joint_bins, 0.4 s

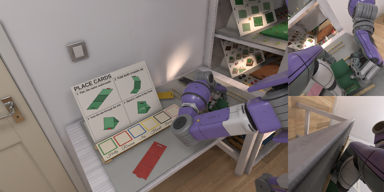R joints 29 46 -55 128 -14 -22 -39, 391 -20 820, 93 15 -33, -19 98 -7, 0, tips 22 44 81, 18 42 122, 6 44 74, -10 40 66. L joints 76 32 -59 110 77 -69 -28, 419 -20 872, 0 -6 -100, 0 100 -6, 96, tips 15 14 122, 21 -102 125, 4 -106 125, -13 -107 122. Torso joints 412. Base. Camera -77 703 1531, 71 -40 -58, -54 -84 -9

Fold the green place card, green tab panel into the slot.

128 128 128 128 128 128 128 0 128 128 128 128 128 128 128 128 128 128 128 128 134 114 119 122 115 121 140 255 127 130 127 128 128 128 128 128 128 128 128 128 128 128 128 128
